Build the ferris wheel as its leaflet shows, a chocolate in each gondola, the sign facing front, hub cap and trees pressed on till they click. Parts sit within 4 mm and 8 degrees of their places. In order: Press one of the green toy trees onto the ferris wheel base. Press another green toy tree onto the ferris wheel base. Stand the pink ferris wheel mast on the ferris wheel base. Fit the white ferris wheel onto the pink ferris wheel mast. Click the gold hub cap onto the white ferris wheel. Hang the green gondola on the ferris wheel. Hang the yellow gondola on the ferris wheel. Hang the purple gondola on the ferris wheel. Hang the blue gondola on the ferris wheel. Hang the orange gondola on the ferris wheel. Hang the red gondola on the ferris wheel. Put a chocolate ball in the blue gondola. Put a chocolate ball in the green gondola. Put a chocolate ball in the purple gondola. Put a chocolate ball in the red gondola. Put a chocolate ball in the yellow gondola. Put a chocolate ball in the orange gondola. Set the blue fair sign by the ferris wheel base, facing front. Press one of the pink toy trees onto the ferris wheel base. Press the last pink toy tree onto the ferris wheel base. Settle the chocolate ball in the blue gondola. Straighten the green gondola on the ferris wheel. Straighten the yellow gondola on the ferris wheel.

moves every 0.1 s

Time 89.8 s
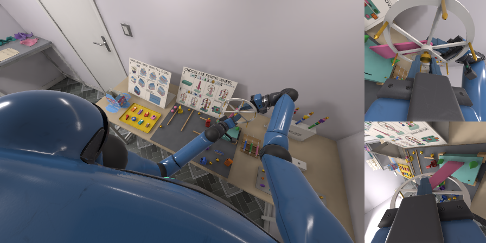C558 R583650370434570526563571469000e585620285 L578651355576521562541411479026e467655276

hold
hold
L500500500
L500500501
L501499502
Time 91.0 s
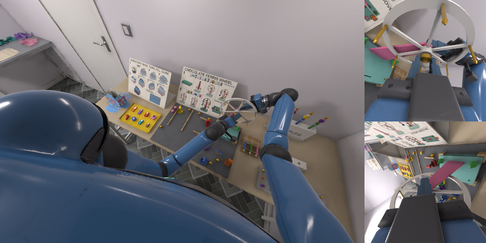C557 R584650370434570526563571469000e585620285 L578651357576521562541411479026e469655277

L501499499
L501499500
L501499501
L501500502
L501500502
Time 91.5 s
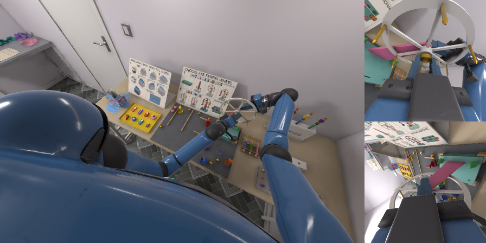C557 R584650370434570526563571469000e585620285 L579651357576521562541411479026e469655277

hold
hold
hold
L501499502
R499499498 L502500503
R499500497 L502500503
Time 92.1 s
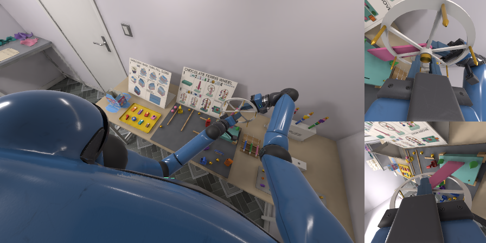C557 R584650370434571527563571469000e585620285 L579651358576521562541411479026e470655278

R498501496 L502501503
hold
hold
R498501498 L501501502
R499501499 L500501500
R499501500 L499500498
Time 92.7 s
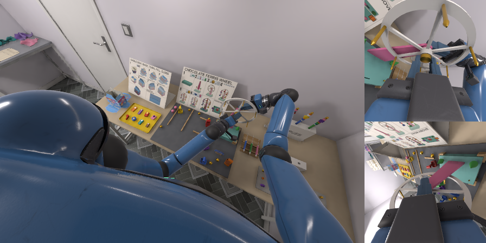C557 R584650370434570527563571469000e585620285 L579651358576521562541411479026e470655278

L498500497
R500499501
hold
hold
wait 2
L499499499499500500517
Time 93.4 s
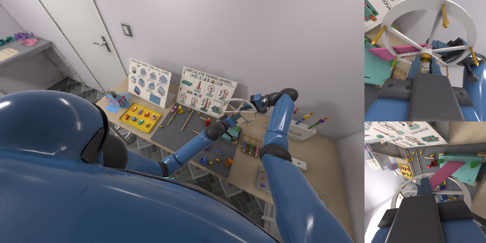C557 R583650370434570526563571469000e585620285 L579651357576521562541411479027e469655277

hold
hold
hold
L499500499
hold
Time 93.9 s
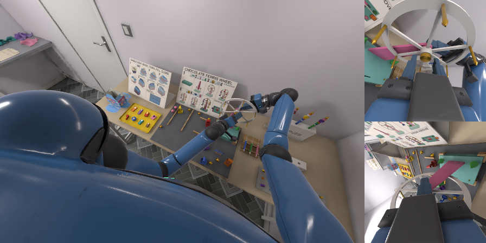C557 R583650371434570526563571469000e585620285 L579651357576521561541411480044e469655277

R502499499 L498500499
R511492497 L490498492501501501500
R521485495 L481497484501503502500
R525482492 L478503484503508503500
R525482492 L481509488505513505500
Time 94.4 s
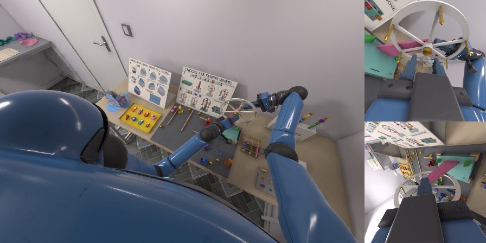C557 R591645369434570526563571469000e590616285 L572651352579522557542413475044e462656273

R526481492501500499500 L485512492506515505500
R526480492503501498500 L488513494506515505500
R521481489508502496500 L489514495506515506500
R516483485512502493500 L489513494506515506500
R514491476513502491500 L489513493506515505500
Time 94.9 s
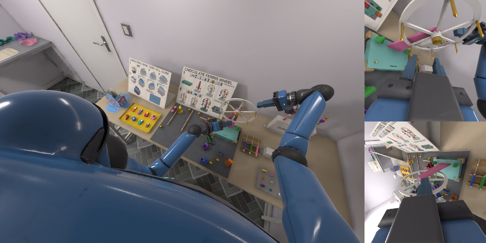C558 R604634362440571536567570475000e594618280 L564659348590526535541422453044e457657270

R515499468513502489500 L488513494506515505500
R516506463513502488500 L488512494506516506500
R517510461512502487500 L488512494507516506500
R518512459511502487500 L488514494506515506500
R518512458510502486500 L487514493506515506500
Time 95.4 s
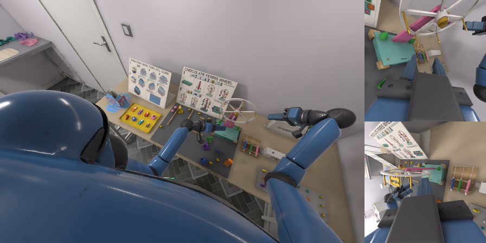C557 R613637342459572556582556487000e590637261 L558666345594533511532432434044e457657272

R518512457510502486500 L487515493506515506500
R518512456511502487500 L487515493506515506500
R517513456511502487500 L487514494506515506500
R517514456511502486500 L487514495506515505500
R519514458510503486500 L486517495505515506500
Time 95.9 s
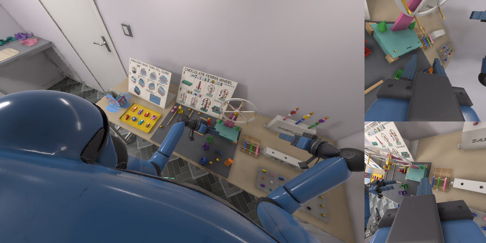C557 R623644318481566572594535493000e580650239 L550674341590543489517444419044e459656278

R521513460510503486500 L486520495505514506500
R519514464509503486500 L490523496504510504500
R516517467508503485500 L495523497502506503500
R513521472507503484500 L497514499501503501500
R511521477505504485500 L499504500
